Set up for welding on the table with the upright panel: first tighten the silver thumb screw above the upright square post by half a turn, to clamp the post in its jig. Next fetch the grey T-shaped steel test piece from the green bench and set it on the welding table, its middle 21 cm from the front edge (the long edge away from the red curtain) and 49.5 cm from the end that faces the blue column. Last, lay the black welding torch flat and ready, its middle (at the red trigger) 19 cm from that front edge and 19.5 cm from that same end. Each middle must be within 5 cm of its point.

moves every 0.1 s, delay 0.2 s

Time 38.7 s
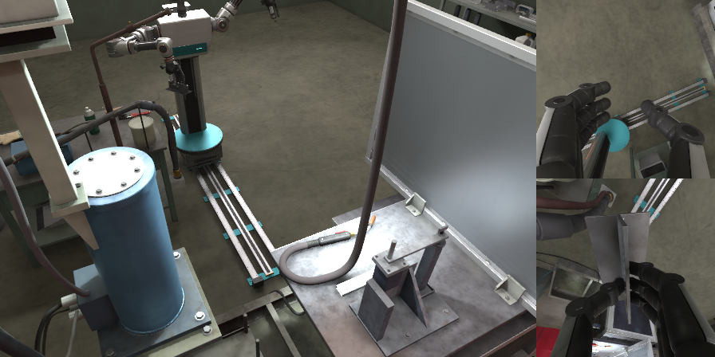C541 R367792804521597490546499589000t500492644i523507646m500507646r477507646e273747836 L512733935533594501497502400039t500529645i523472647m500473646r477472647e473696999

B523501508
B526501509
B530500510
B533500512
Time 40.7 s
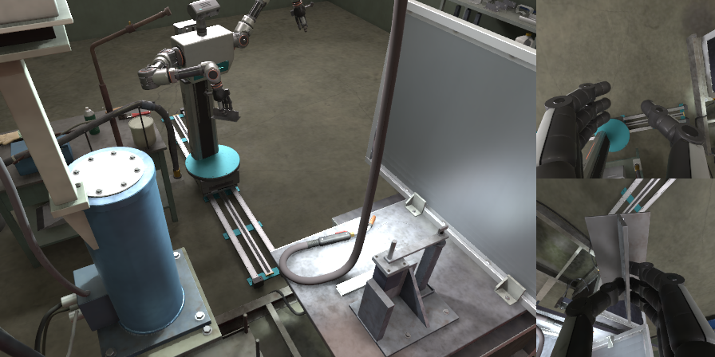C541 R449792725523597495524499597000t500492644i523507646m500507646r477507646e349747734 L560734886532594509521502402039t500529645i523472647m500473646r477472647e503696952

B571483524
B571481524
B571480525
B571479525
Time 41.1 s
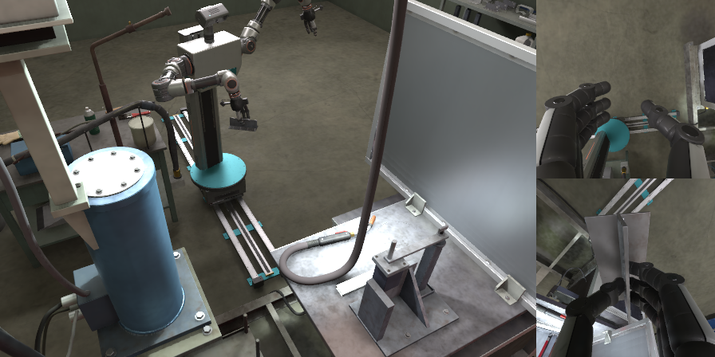C541 R474792701523597497517499599000t500492644i523507646m500507646r477507646e375747702 L573734869531594511528502404039t500529645i523472647m500473646r477472647e512696931

B570477524
B569476524
B569475525
B568474525
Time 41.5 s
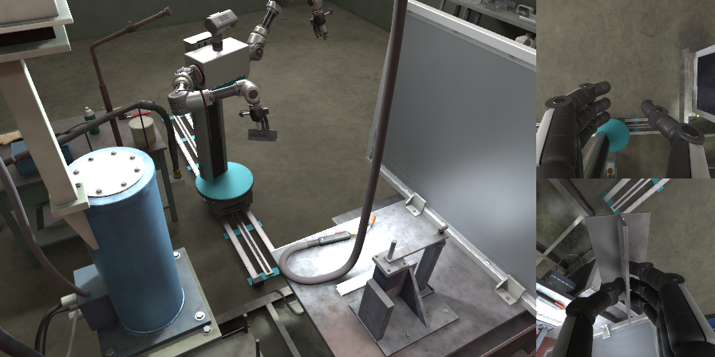C541 R501792677523597499509499600000t500492644i523507646m500507646r477507646e401747670 L586734852530594514535502406039t500529645i523472647m500473646r477472647e520696909

B567473524
B565472523
B563471523
B562470523
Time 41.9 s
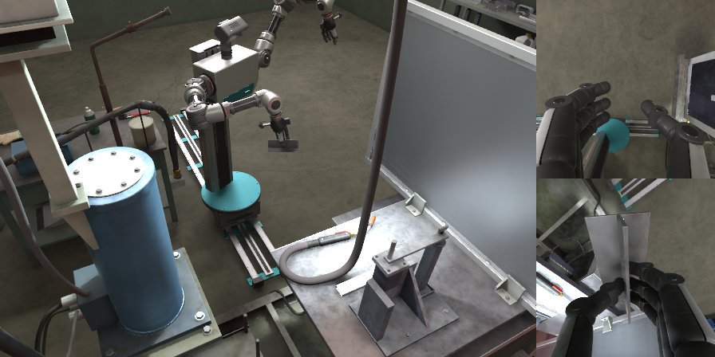C541 R526792654524597500501499600000t500492644i523507646m500507646r477507646e427747640 L598734835529594516542502409039t500529645i523472647m500473646r477472647e528696887

Rt500525486r500482491 B560470523
B558470522
B555470521
B552470521
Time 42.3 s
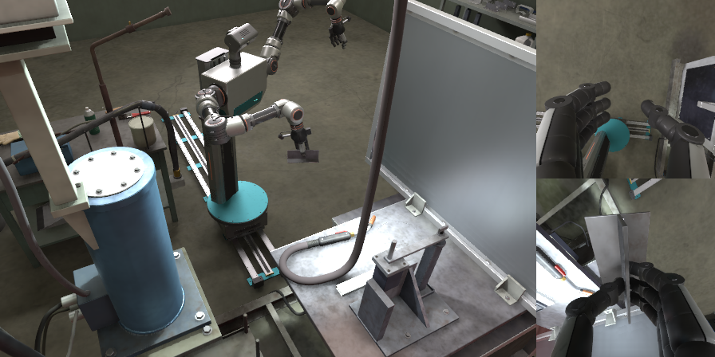C541 R549792633524597502494499600000t500492644i523507646m500507646r477507646e452747612 L608734819528594518549502413039t500529645i523472647m500473646r477472647e534696866

B550471520
B548471519
B545471518
B542473518
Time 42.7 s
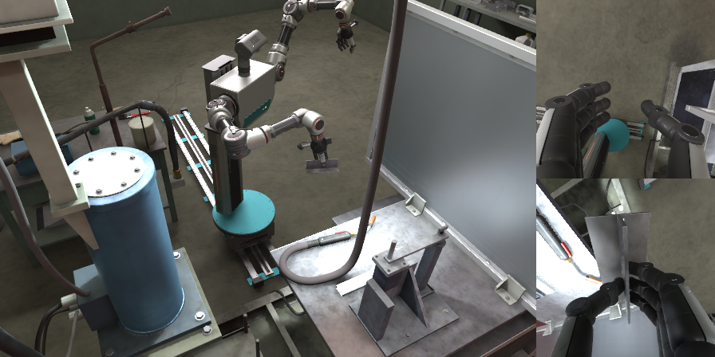C541 R570792615523597504488499599000t500492644i523507646m500507646r477507646e474747588 L616734805527594520554502416039t500529645i523472647m500473646r477472647e540696847

B539474517
B536475515
B534475514
B531477513
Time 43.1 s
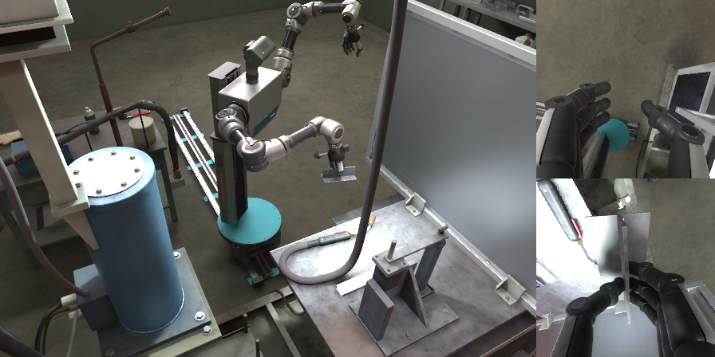C541 R587792601523597505482499598000t500492644i523507646m500507646r477507646e493747568 L623734793525594521559502419039t500529645i523472647m500473646r477472647e544696831

B528479512
B525481511
B523483511
B520485509
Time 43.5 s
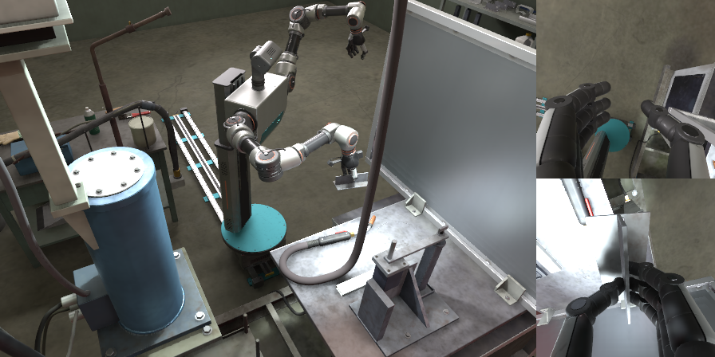C541 R599792590523597506478499598000t500492644i523507646m500507646r477507646e507747554 L627734783525594522562502422039t500529645i523472647m500473646r477472647e547696818

B516486508
B513488506
B512491505
B509493504
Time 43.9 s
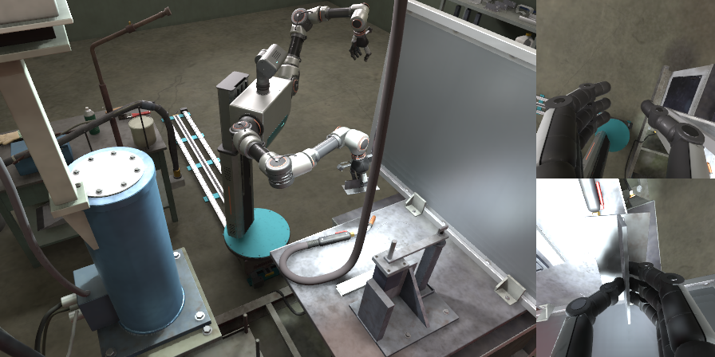C541 R608792584523597506475499597000t500492644i523507646m500507646r477507646e516747544 L630734777524594523564502424039t500529645i523472647m500473646r477472647e549696809

B505495503
B503498501
hold
hold
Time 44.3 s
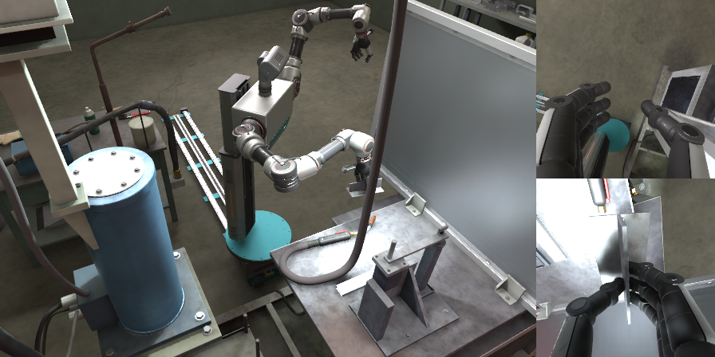C541 R612792580522597507474499597000t500492644i523507646m500507646r477507646e520747540 L631734774524594523565502424039t500529645i523472647m500473646r477472647e549696805

hold
hold
hold
R505507493500499500500
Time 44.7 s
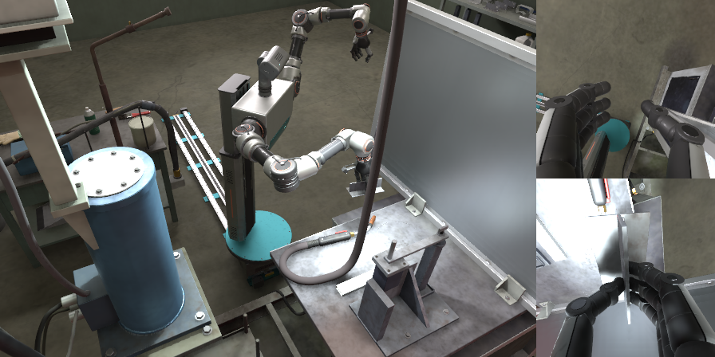C541 R612792581523597507474499597000t500492644i523507646m500507646r477507646e521747540 L631734774524594523565502424039t500529645i523472647m500473646r477472647e550696805

R512517486500497500500
R518526480500496500500
R522531476500496500500
R523533475499495500500
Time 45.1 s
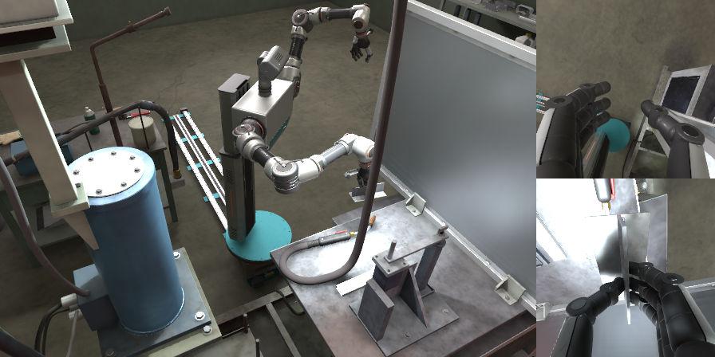C541 R615798576522597508471499596000t500492644i523507646m500507646r477507646e522750540 L631734774524594523565502424039t500529645i523472647m500473646r477472647e550696805

R522532475499495499500
R522531475500495499500e515514508
R522531475499495499500 Le500500500
R522532477499496499500
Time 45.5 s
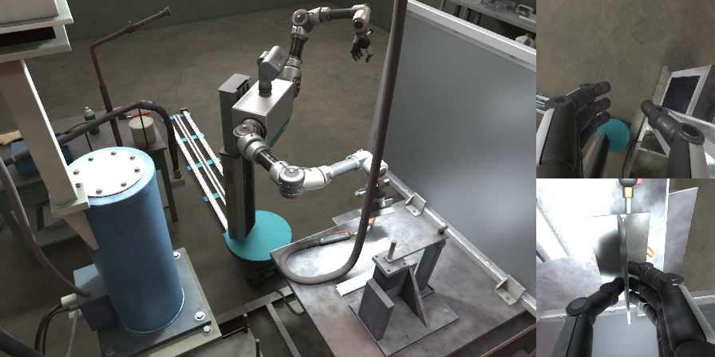C541 R626813565521597509464499593000t500492644i523507646m500507646r477507646e527757542 L631734774524594523565502424039t500529645i523472647m500473646r477472647e550696805

R521535478499496500500
R518539480499496500500
R515539482499497499500
R510535486
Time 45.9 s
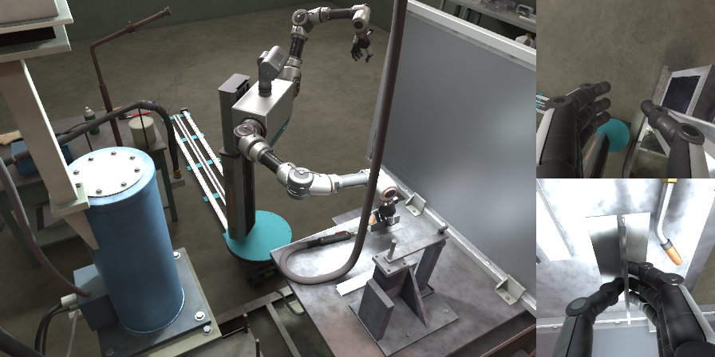C541 R636829555520597511458499591000t500492644i523507646m500507646r477507646e536764548 L631734774524594523565502424039t500529645i523472647m500473646r477472647e550696805

R506528490
R504521494
R503517497
R502512498
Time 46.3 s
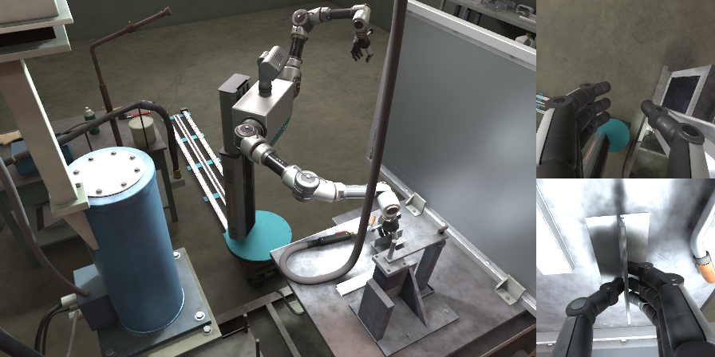C541 R640844549521597511456499590000t500492644i523507646m500507646r477507646e542773555 L631734774524594523565502424039t500529645i523472647m500473646r477472647e550696805

R500508499
R500503499
hold
hold
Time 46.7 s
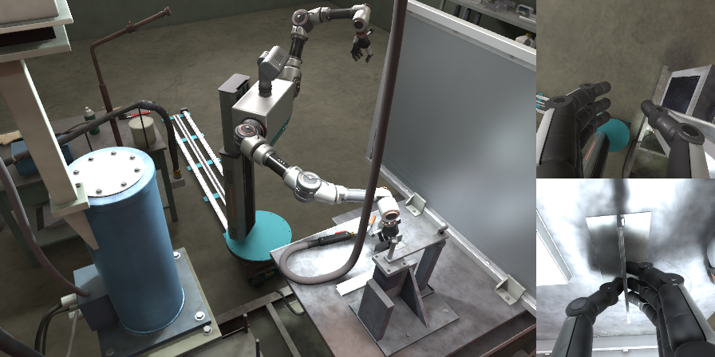C541 R641850548521597511456500590000t500492645i523507646m500507646r477507646e544777557 L631734774524594523565502424039t500529645i523472647m500473646r477472647e550696805

hold
R500500500500499500500t500514493i500491496m500491496r500491496
Rt500501500i500500501m500499500r500499500
Rt500499500i500501500m500501500r500501500
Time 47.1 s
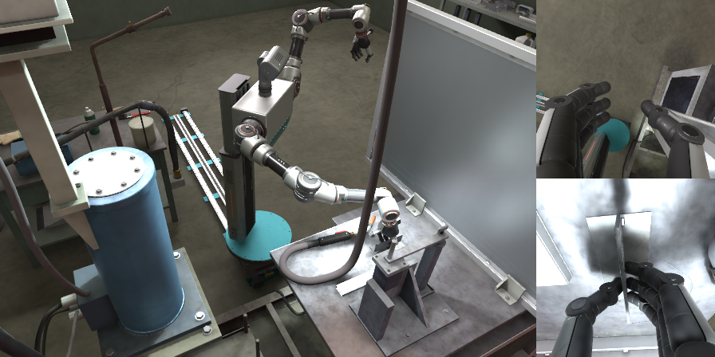C541 R641850548521597510456500590000t500491645i523507646m500507646r477507646e544778558 L631734774524594523565502424039t500529645i523472647m500473646r477472647e550696805

Rt500499500i500502500m500502500r500502500
Rt500499499i500502499m500502499r500502499
Rt500498499i500503499m500503499r500503499
Rt500491499i500508500m500508500r500509500
Rt500484499i500513500m500514500r500514500
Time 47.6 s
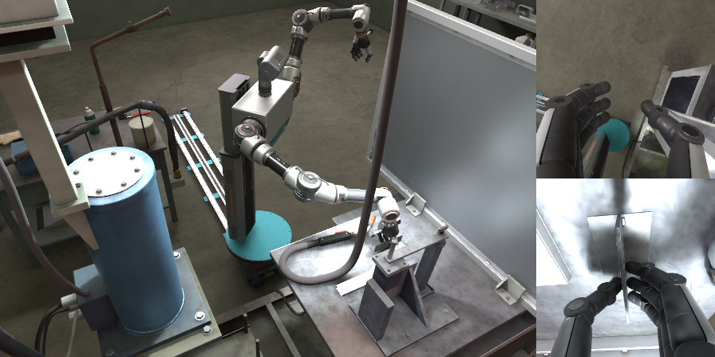C541 R641850548521597511455500589003t500488645i523509646m500509646r477509646e545778558 L631734774524594523565502424039t500529645i523472647m500473646r477472647e550696805

Rt500482500i500518501m500518501r500518501
Rt500481500i500519500m500519500r500519500
Rt500481500i500520500m500519500r500519500
Ri500515500m500515500r500514500
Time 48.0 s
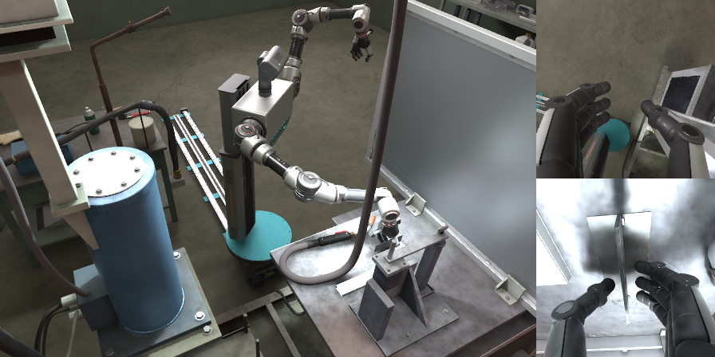C541 R641850548521597511455500589032t500474645i523523647m500524646r477524646e545778558 L631734774524594523565502424039t500529645i523472647m500473646r477472647e550696805

Rm500509500r500509500
Rt500495500
hold
hold
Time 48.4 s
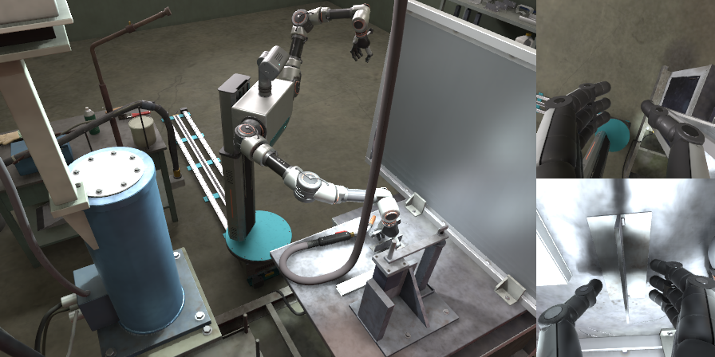C541 R641850548521597511455500589063t500459645i523540647m500540647r477540647e545778558 L631734774524594523565502424039t500529645i523472647m500473646r477472647e550696805

R500496500
R500489500
R500479500e497486495
R499470500
R493464500
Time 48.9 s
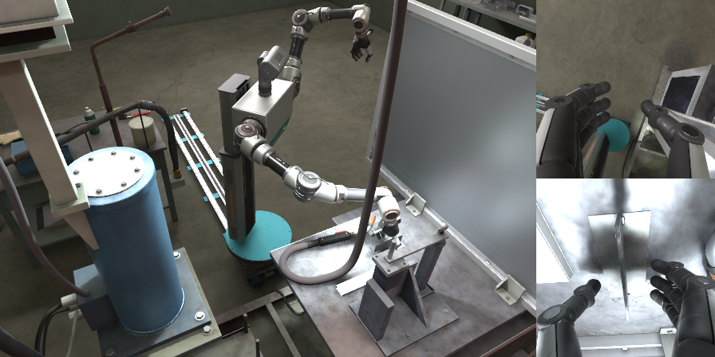C541 R641848548521597511455500589065t500458645i523541647m500540646r477541646e544777557 L631734774524594523565502424039t500529645i523472647m500473646r477472647e550696805

R484459501500501501500
R471465501499503503500
R457482502499503504500e463484472
R449495503499503505500
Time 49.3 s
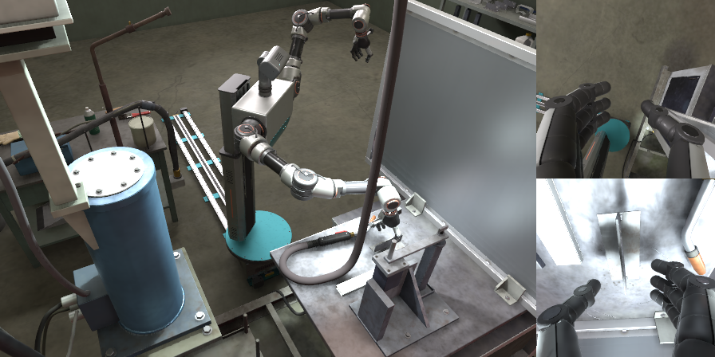C541 R637833548521597510456500590065t500457645i523541647m500540646r477541646e539768551 L631734775524594523565502424039t500529645i523472647m500473646r477472647e550696805

R447500504499504506500
R447502506499504506500
R448501506499504506500
R448501506499504506500e463495486
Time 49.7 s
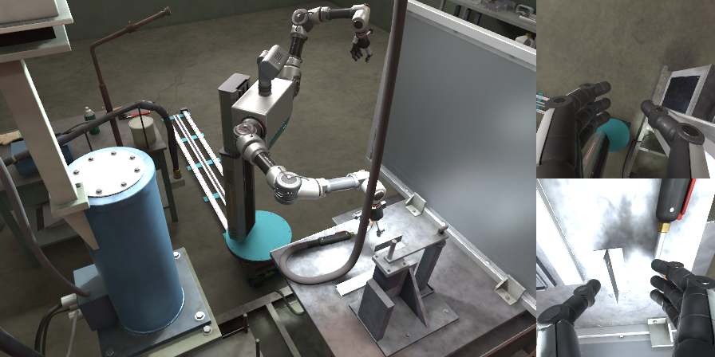C541 R619828549516599506460501592065t500457645i523541647m500541646r477541646e521763539 L631734774524594523565502424039t500529645i523472647m500473646r477472647e550696806

R448501505499504506500
R447500505499504506500
R446500505499504506500
R451500504499504506500
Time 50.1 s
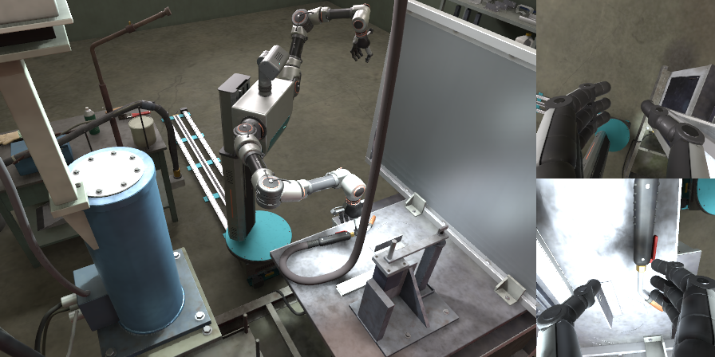C541 R593828552508600502467501594065t500457645i523541647m500541646r477541646e504762532 L631734774524594523565502424039t500529645i523472647m500473646r477472647e550696806

R461500503500503505500
R475500503
hold
R498501500500500502500
